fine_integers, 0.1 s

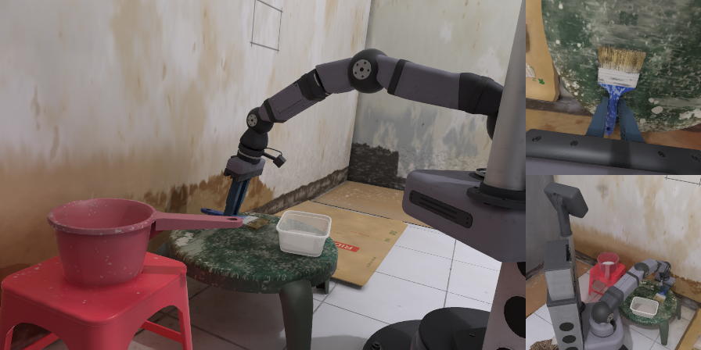R 553 389 217, 17 17 -97, -71 71 0, 21. Camera -481 641 563, 93 -30 -21, -29 -95 9
55306,38929,21711,-11149,26908,1396,2122

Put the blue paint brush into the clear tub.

55263,38918,21714,-11138,26899,1399,0
